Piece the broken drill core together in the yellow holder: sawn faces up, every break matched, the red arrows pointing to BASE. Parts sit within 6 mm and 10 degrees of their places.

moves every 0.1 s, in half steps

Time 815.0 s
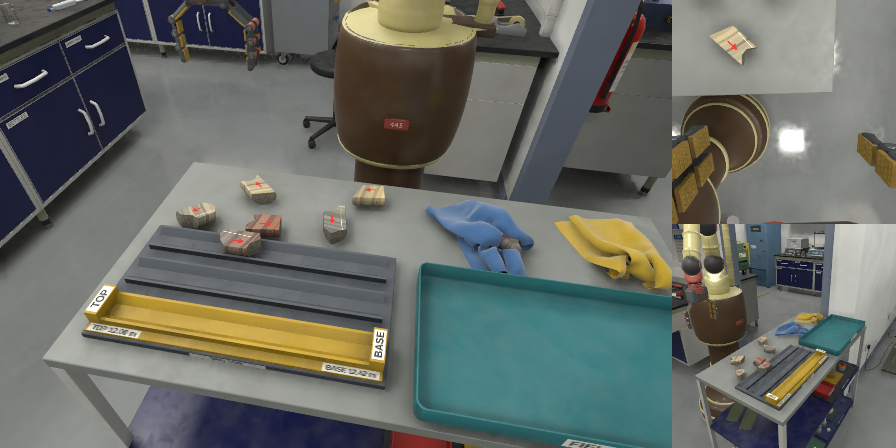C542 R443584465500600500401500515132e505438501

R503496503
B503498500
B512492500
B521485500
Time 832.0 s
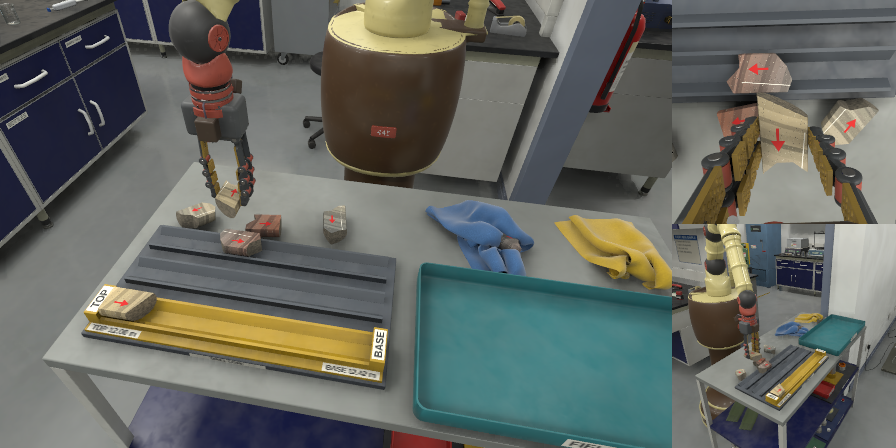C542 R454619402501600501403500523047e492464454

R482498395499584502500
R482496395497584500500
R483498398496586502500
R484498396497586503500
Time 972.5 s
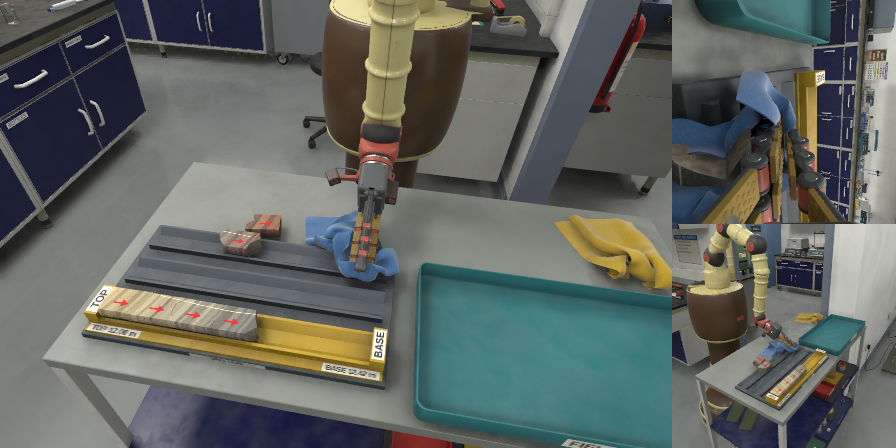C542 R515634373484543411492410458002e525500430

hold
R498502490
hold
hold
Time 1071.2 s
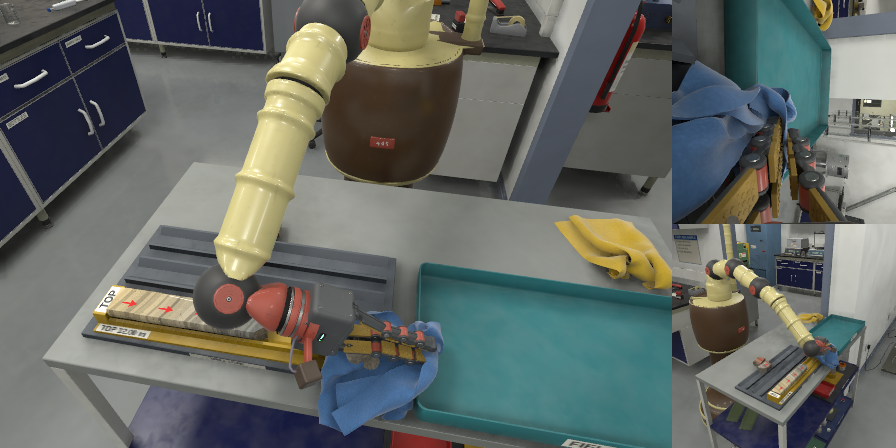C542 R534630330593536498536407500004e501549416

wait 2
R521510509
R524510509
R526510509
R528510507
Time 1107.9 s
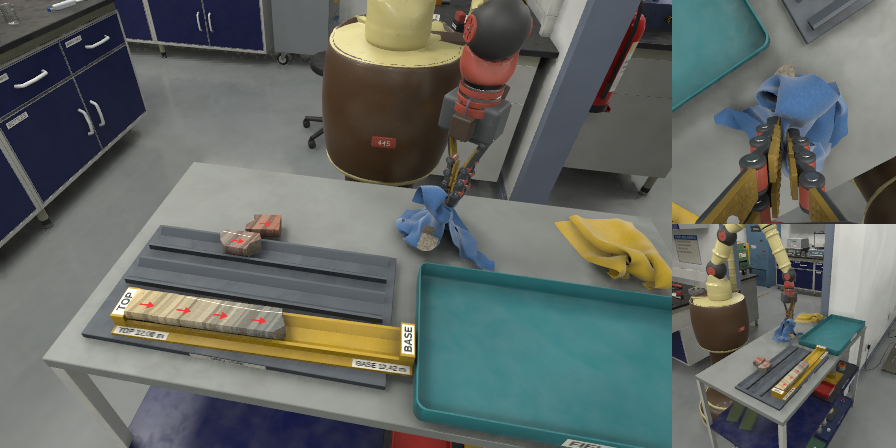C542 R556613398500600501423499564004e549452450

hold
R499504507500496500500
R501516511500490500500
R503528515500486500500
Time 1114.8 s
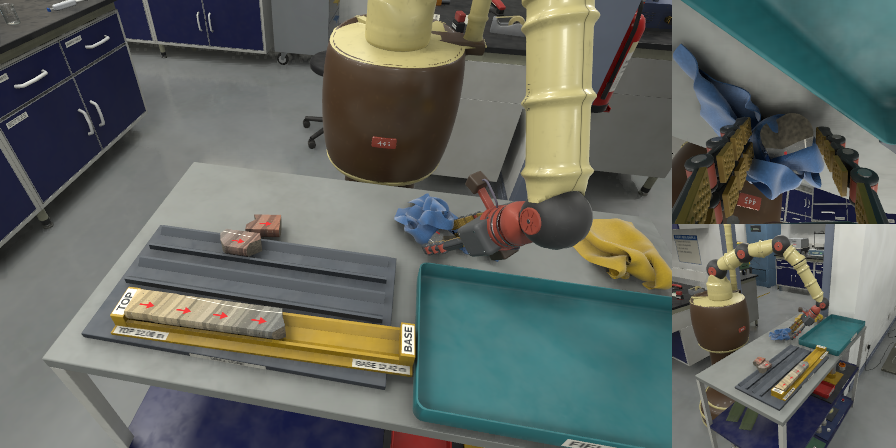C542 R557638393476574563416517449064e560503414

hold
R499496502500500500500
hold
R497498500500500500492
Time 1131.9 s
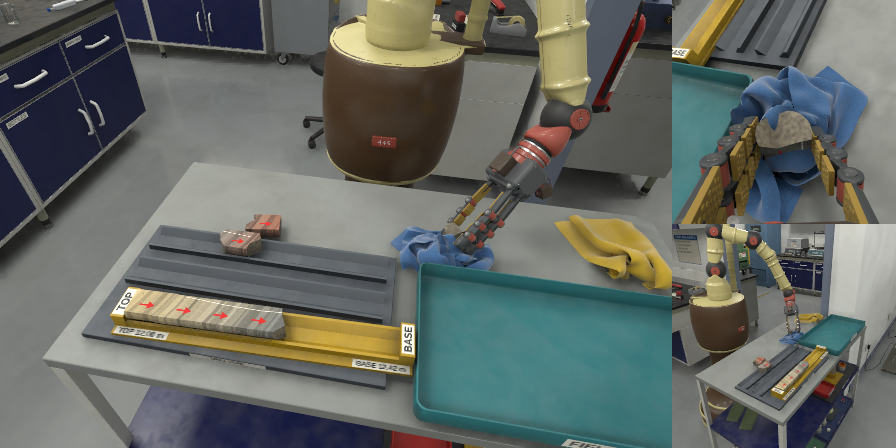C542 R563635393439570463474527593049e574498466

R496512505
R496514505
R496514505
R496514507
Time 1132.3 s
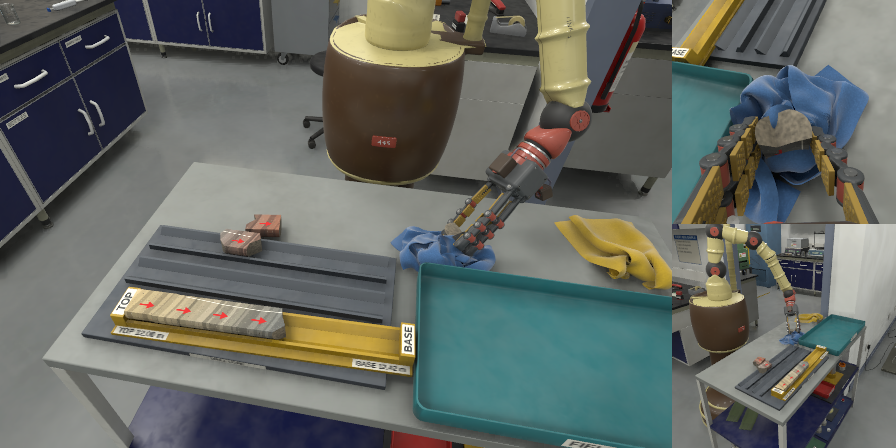C542 R563635393438569462474527593049e574499466

hold
hold
R498514506
R498516506
R495518506
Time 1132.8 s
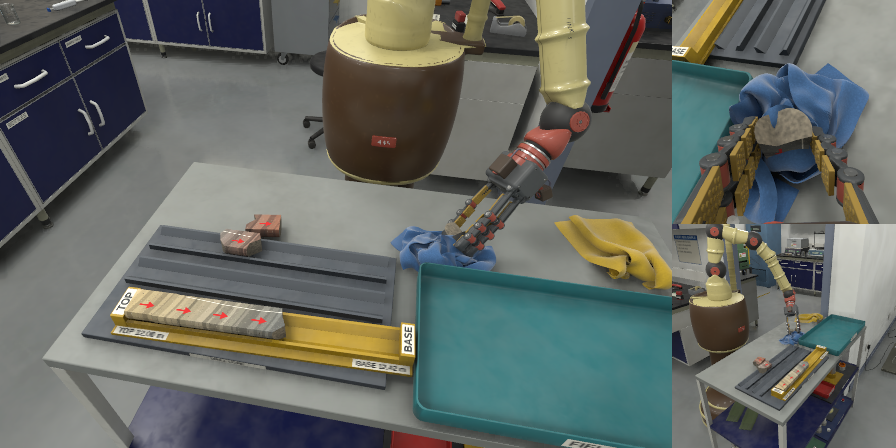C542 R563636393439569462474528592049e575500466

hold
R495516506
R495516506
hold
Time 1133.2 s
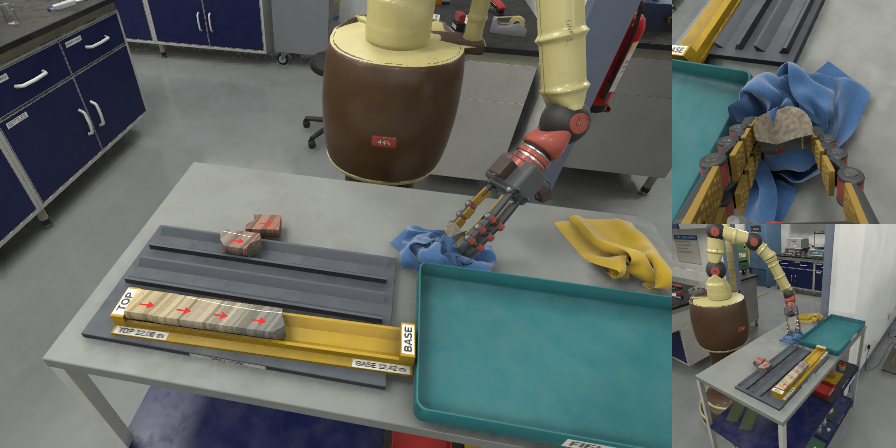C542 R564636393439569462474528593049e575500466

hold
R495516506
R493518505
R493520505
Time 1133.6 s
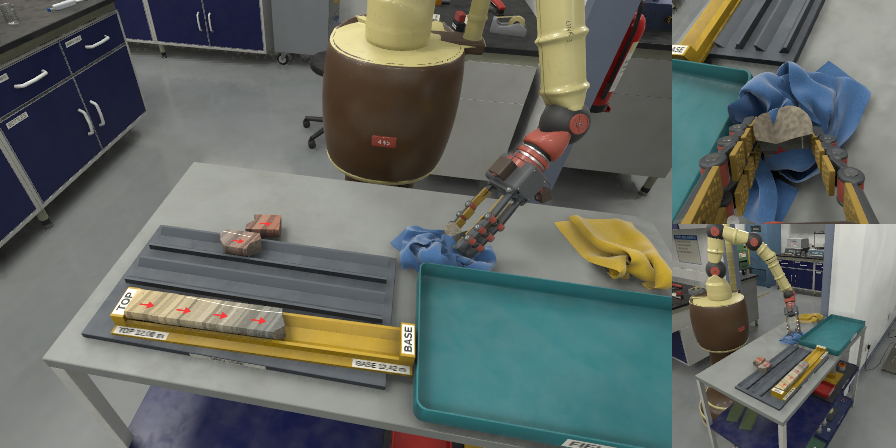C542 R564637393439569462474528592049e575500466

hold
R494518508
R494518508
hold
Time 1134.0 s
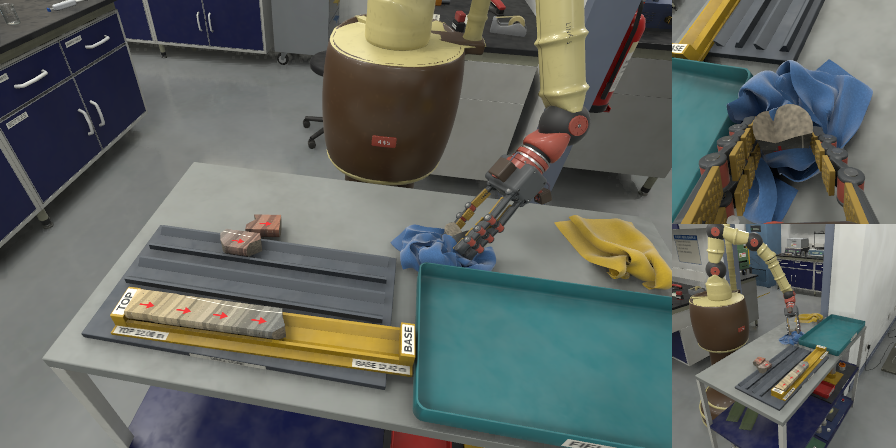C542 R564637392439569462474528592049e575501465

hold
R491518508
R491520508
R491522508
R491522508
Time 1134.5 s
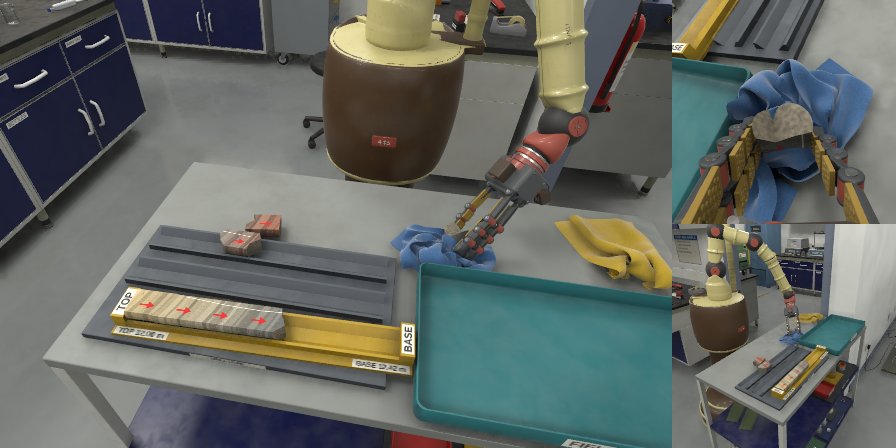C542 R564638392439569462474528592050e575501465

R491524508
hold
R491522508
hold
hold
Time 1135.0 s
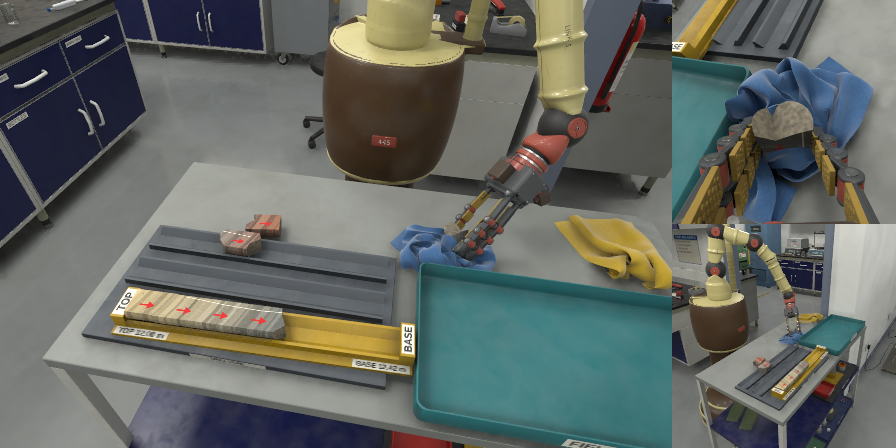C542 R564638392439569461474529592050e575502465

R492514506
R493508505
R495506503508500499500
R497504503510500500500
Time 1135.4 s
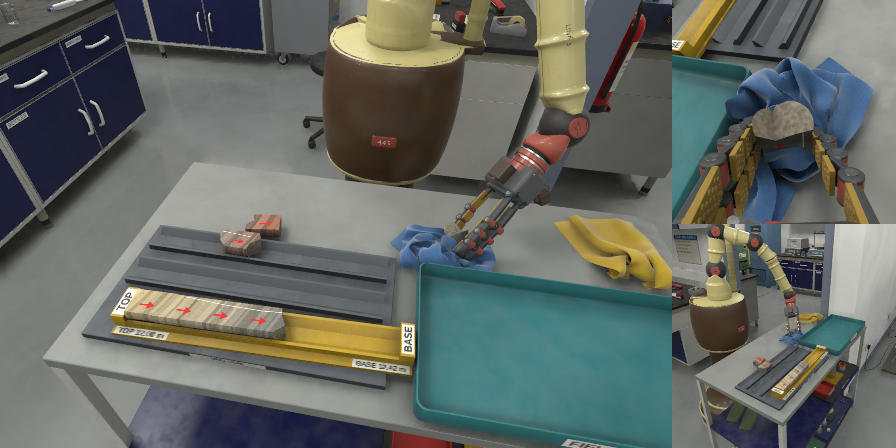C542 R564638392439570463474527593050e575501465

R497502503513500503500
R497502500516500505500
R498500499521500506500
R498500499521500506500
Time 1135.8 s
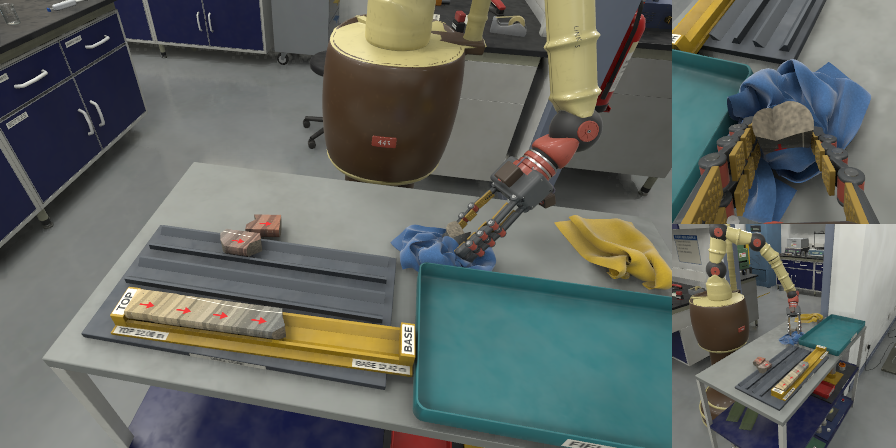C542 R564637392436571471474516595050e577501462

R497500497518498507500
R497500497516498505500
R497502500515500504500
R497502500510500503500
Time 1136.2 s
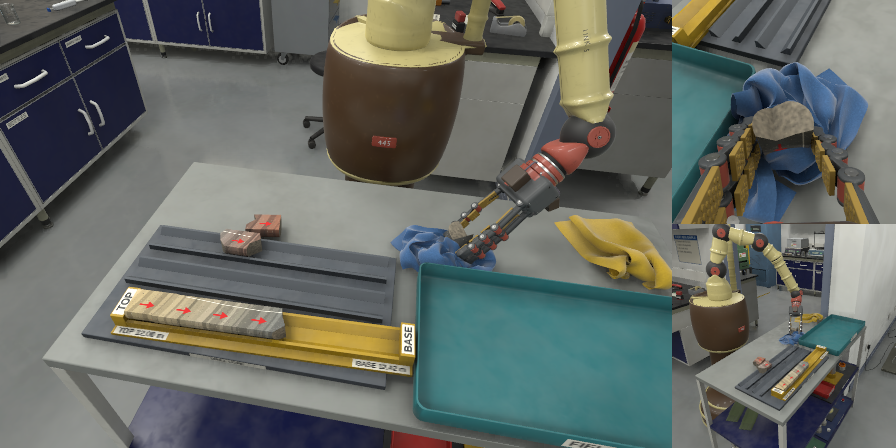C542 R564637391433570477473506596050e578502458

hold
hold
R497504503503500500500
hold
hold
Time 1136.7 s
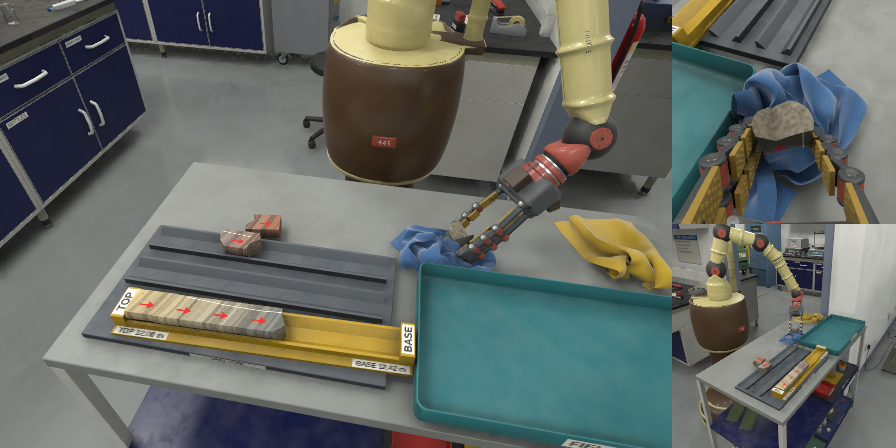C542 R564637391432570478473504596050e579502457

hold
R496506502
R496508502
hold
R497510503
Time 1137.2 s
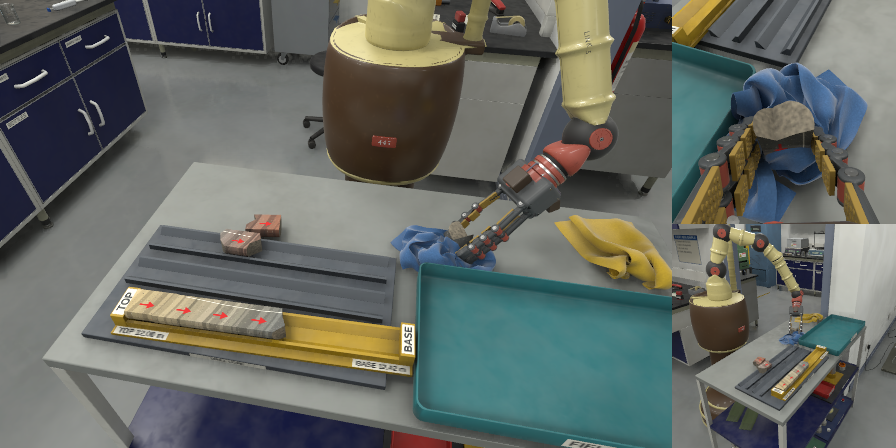C542 R564637391432570478473505596050e579502457

R497512503
hold
hold
R496512502
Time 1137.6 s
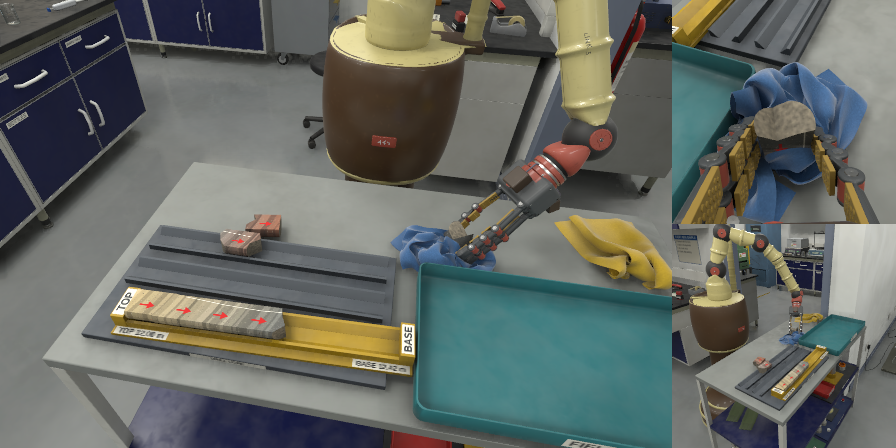C542 R564637391432570477473505596050e579503457

R496514502
R497514500
R497516500
R496518499
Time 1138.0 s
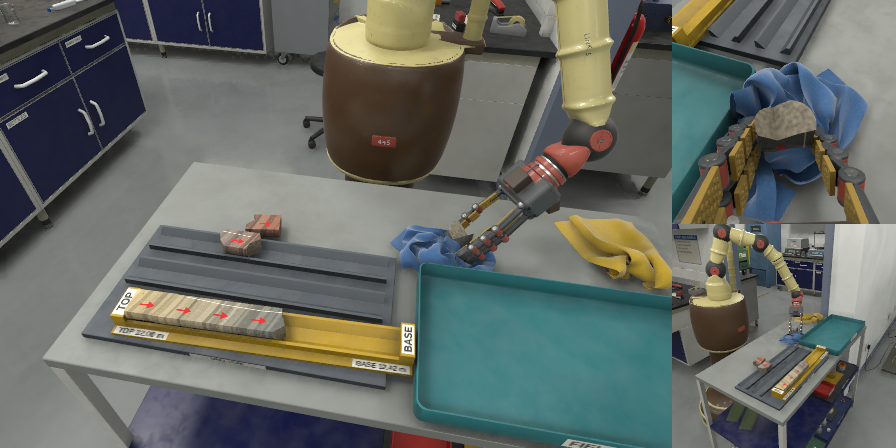C542 R564637391432570477473505596050e579503457

R496518499
hold
hold
R496518499
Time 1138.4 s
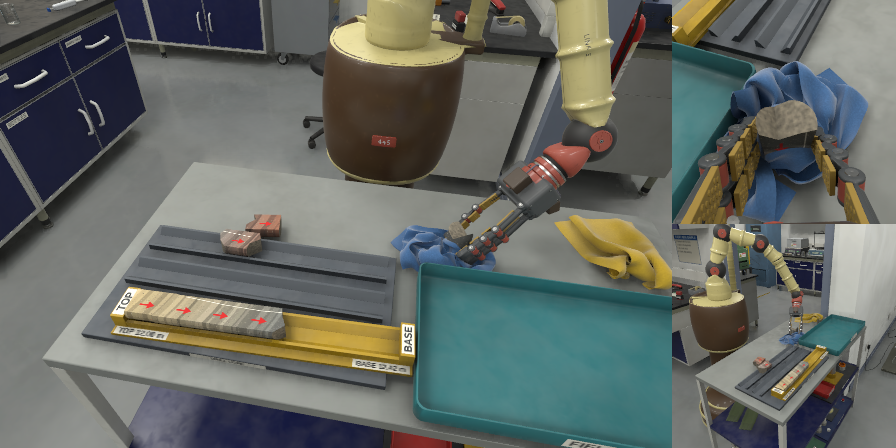C542 R564637391432570477473505596050e579504457

R496520499
R496522499
R494522501505498497504
R494524501
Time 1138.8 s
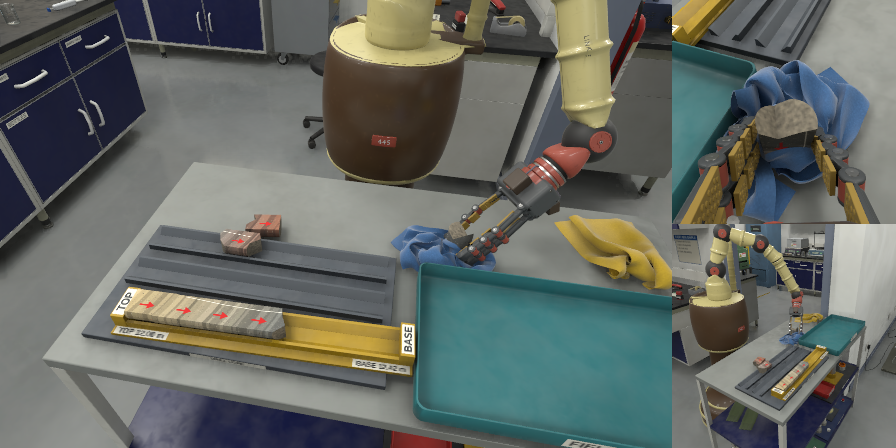C542 R565638390432569477473506596050e579504456

hold
hold
R493522499
hold
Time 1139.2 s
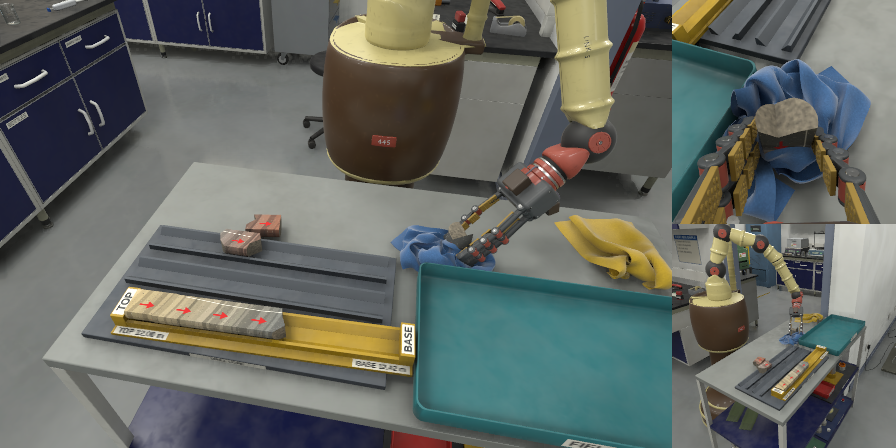C542 R565638390432570477473506596051e579504456

hold
R494520501
hold
hold
hold
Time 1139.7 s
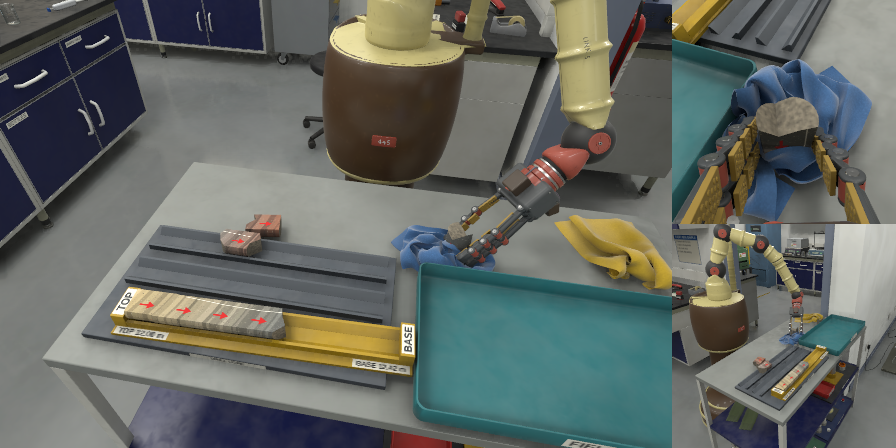C542 R564639390432570477473506596051e579504456

hold
hold
R496510505
R496504507
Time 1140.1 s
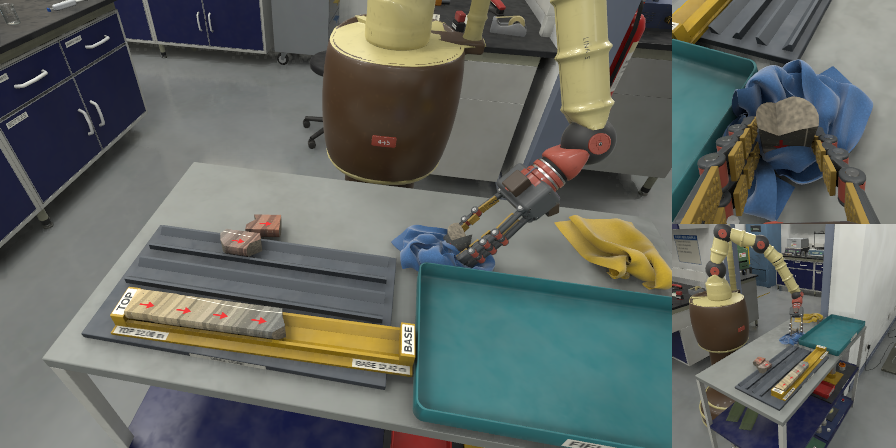C542 R564639390432570477473505596051e579504456

R496496507
R498486512
R498474512
R500466510502500501500
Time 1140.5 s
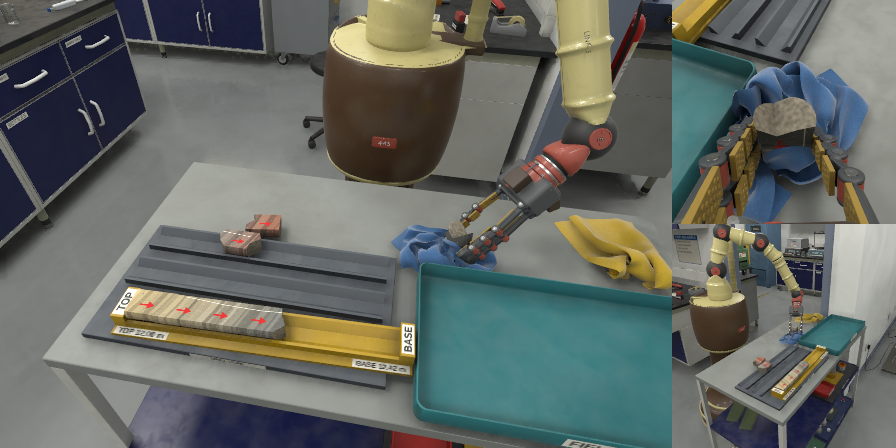C542 R565636391433571478472504596049e578501458

R501462508502500501504
R502462507
R502462507
R499462507
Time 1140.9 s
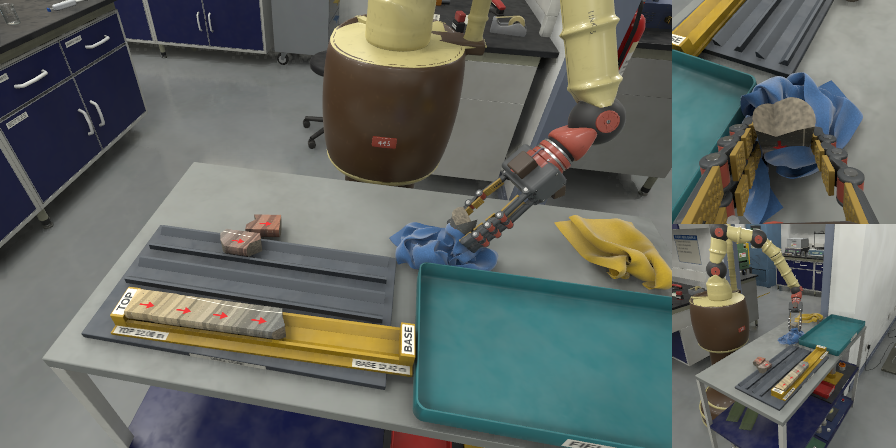C542 R565629392433571478472503596049e577496460

R499464507
R499468507
R499478504
hold
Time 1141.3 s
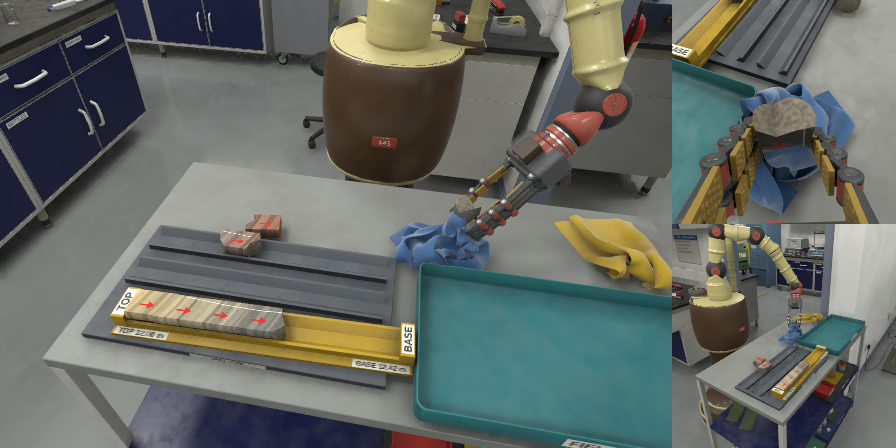C542 R565624393433571478472503596049e576491463

hold
hold
hold
R503476500498500499490
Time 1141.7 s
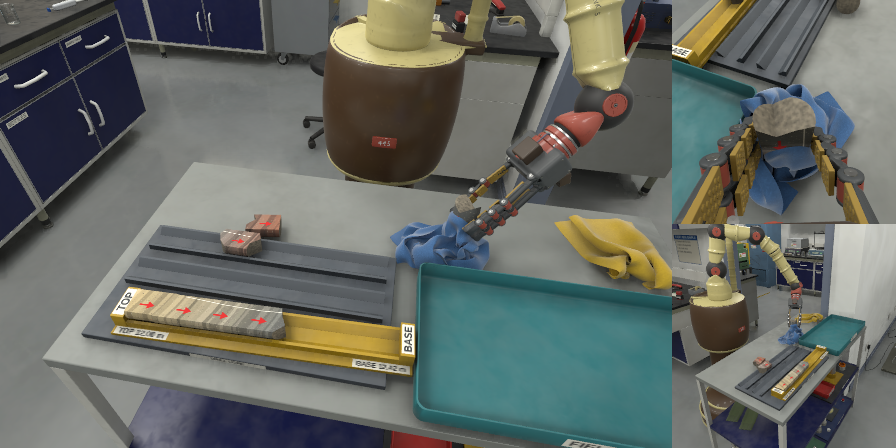C542 R565624393433571479472503596049e576492463

R504454495
R508428494
R509418492
R513410485499502502500
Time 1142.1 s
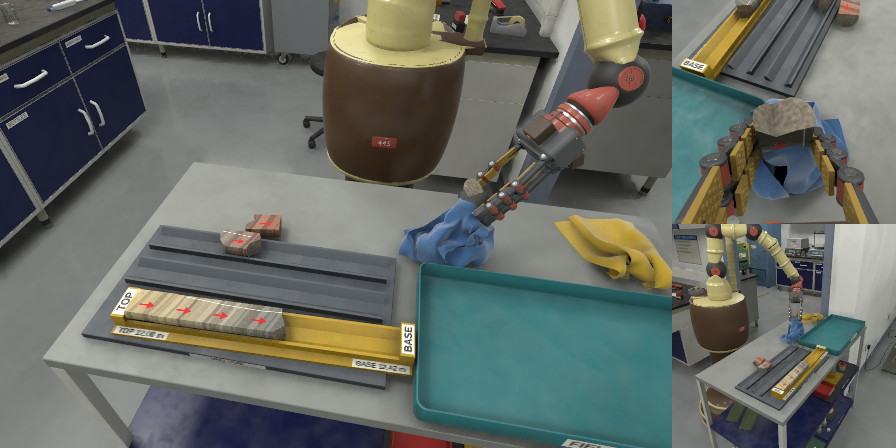C542 R567611392433571478472504596049e574484466

R515416476499506502500
R517434454498514499500
R522456432497522495500
R523480418494528495500
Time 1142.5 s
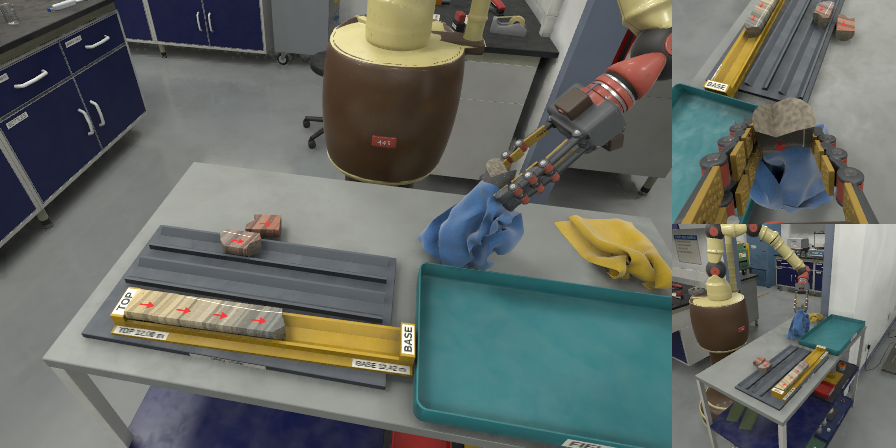C542 R571598382433572483481505598049e574481463

R522494417492528494500
R519498417489528494500
R519496417489528494500
R511512429491524495500
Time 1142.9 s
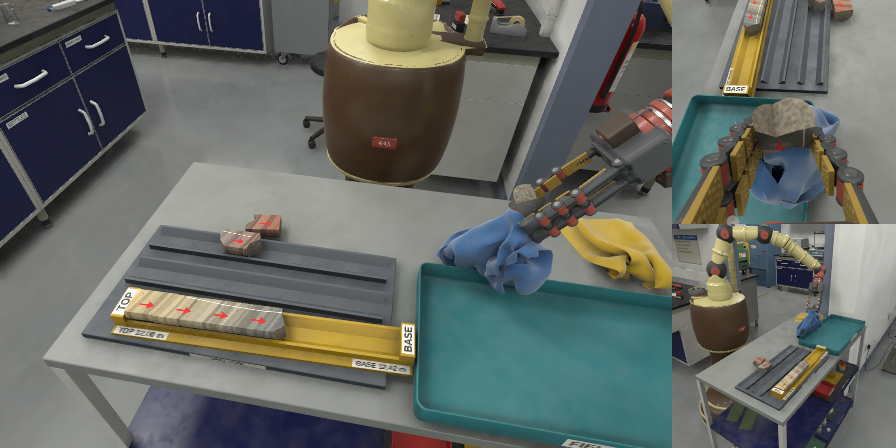C542 R575598364433574495504510599049e578492448

R504532444493520496500
R494552469494512498500
R486562491
R482568506
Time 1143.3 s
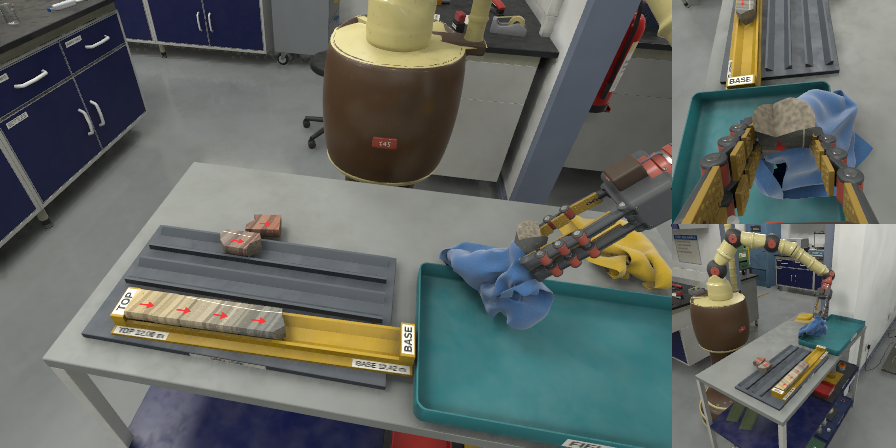C542 R575608355434575500514513598049e580503439

R481568508
R481570505
R479570504
R473562504
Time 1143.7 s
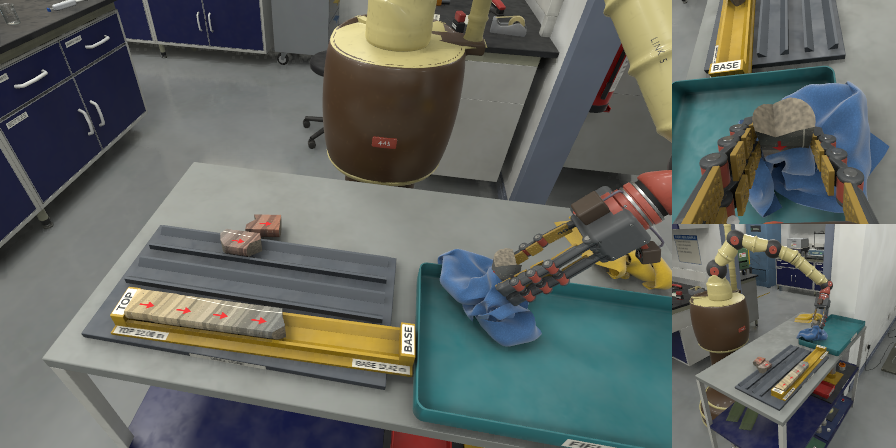C542 R571624356434575499514513598049e579511436

R467548506
R462530508
R458518510
R459508505
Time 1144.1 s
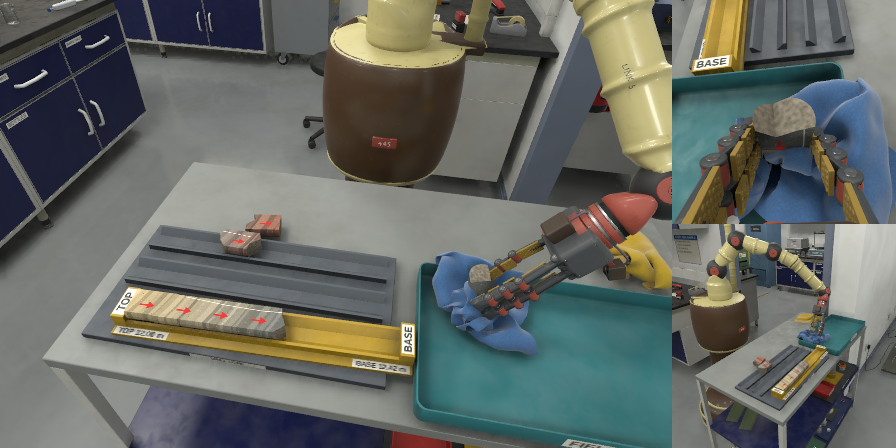C542 R564632357434575498513514598049e576514435

R458506507
R461504507
R460504508
R461506510
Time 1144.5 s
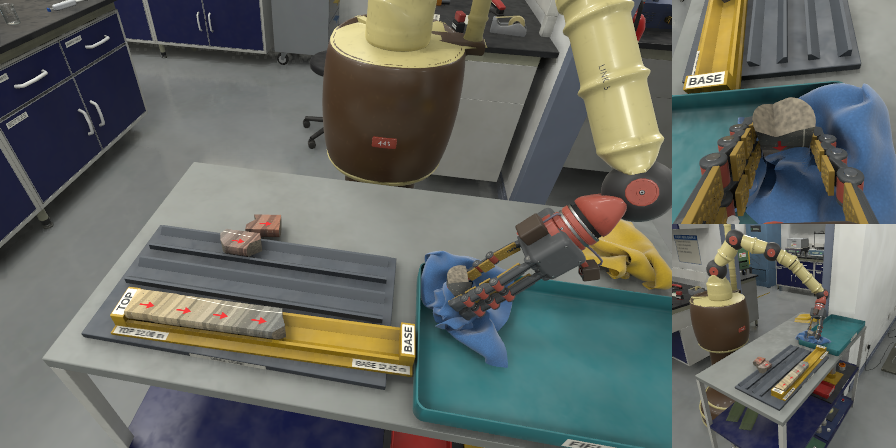C542 R556634358435576498513514598049e572513435

R465506508
R478500505
hold
hold
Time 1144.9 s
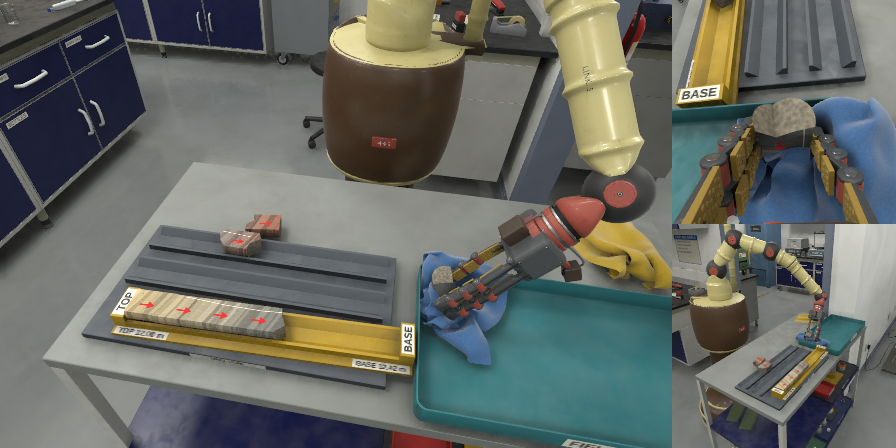C542 R551635358434576498513514598049e570513435

hold
hold
R495498503
R492500504
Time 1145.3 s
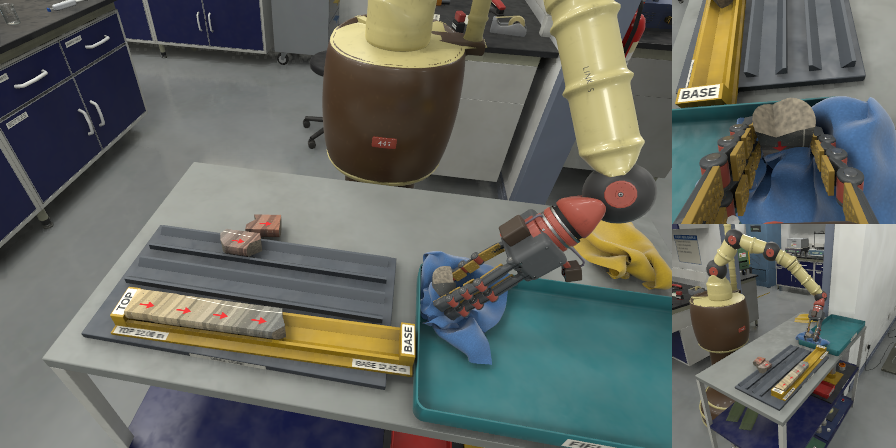C542 R551635359434575498513514598049e570513435

R489500504
R489498504
R489498504
R489498504
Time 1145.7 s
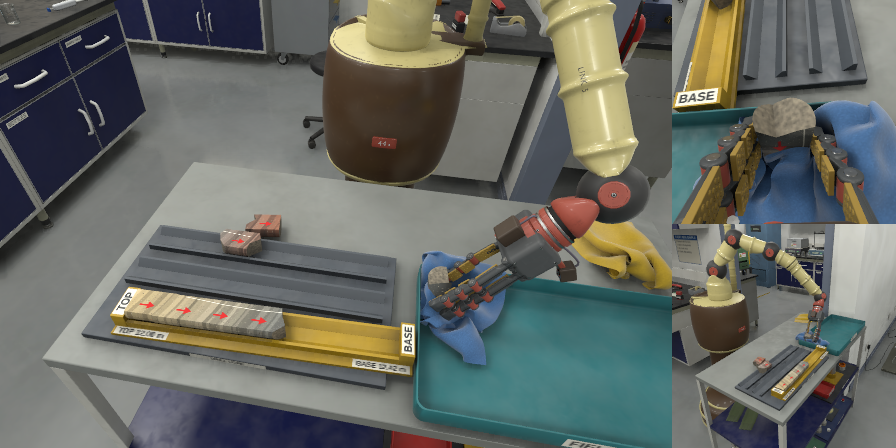C542 R550636359434576498513514598049e569513435

R489498504
hold
hold
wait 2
R497500503
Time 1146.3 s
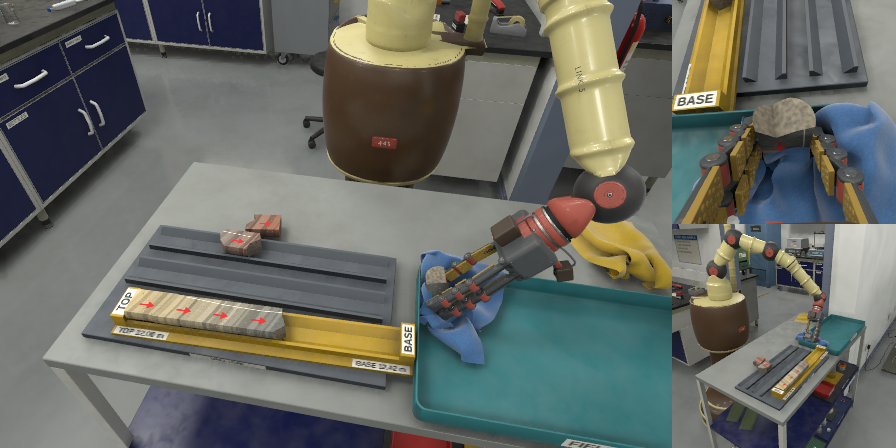C542 R549636359435576498513514598049e568513435

R496502502
R496504502
R496506502
R496506505
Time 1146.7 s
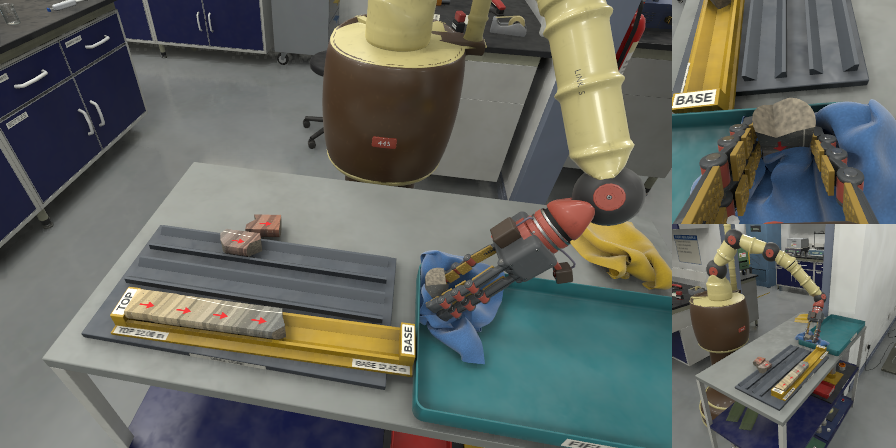C542 R549637359434575498513514598049e569514434

R496506505
R497494503
hold
R496496502
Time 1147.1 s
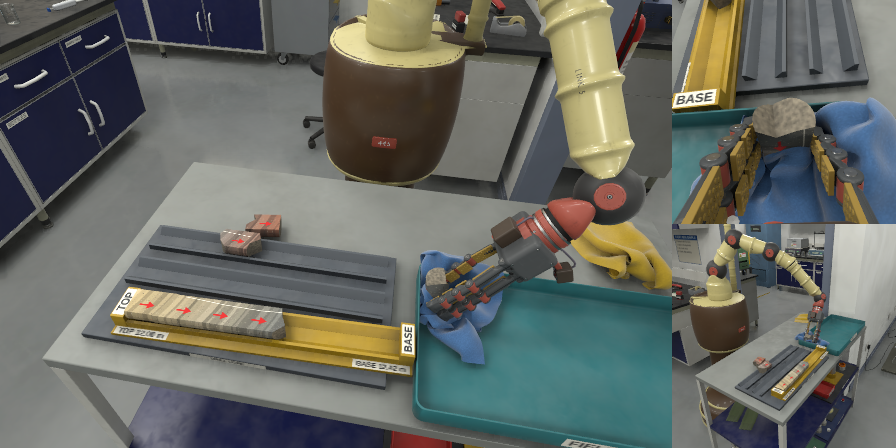C542 R549637359434576498513514598049e569513435

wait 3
R497498503500500500517
hold
hold
R497496503
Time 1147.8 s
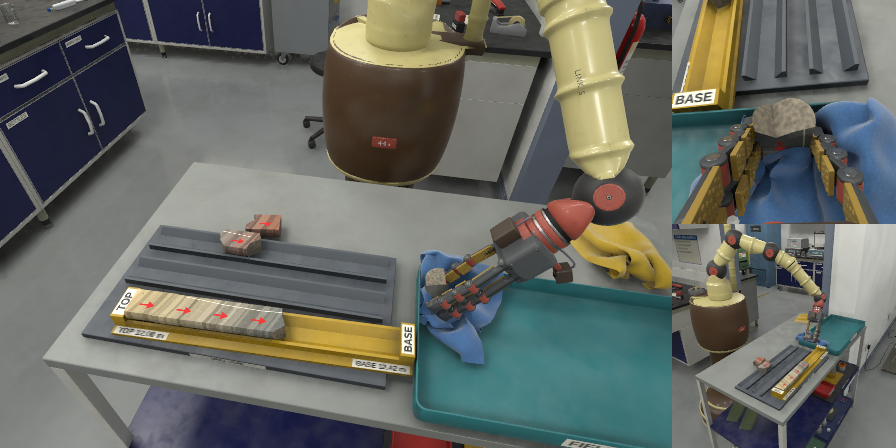C542 R549637359435576498513514598049e569513435

hold
hold
hold
hold
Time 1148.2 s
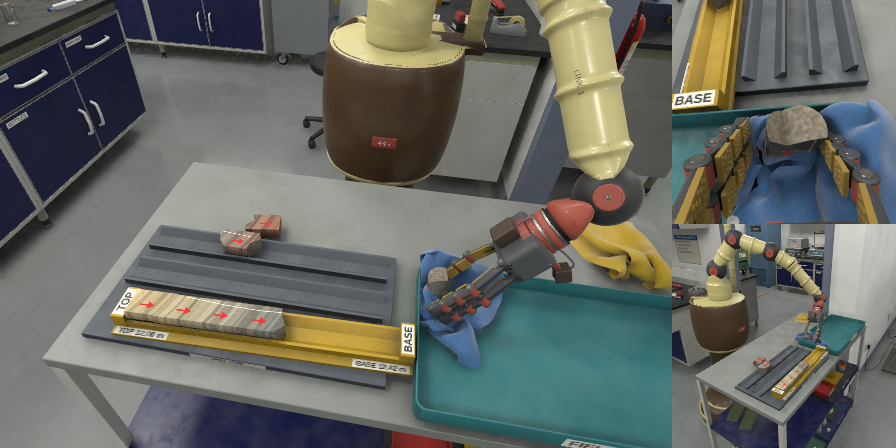C542 R549637359434575498513514598066e569513435

hold
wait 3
R506488505
R516478505
R523466506
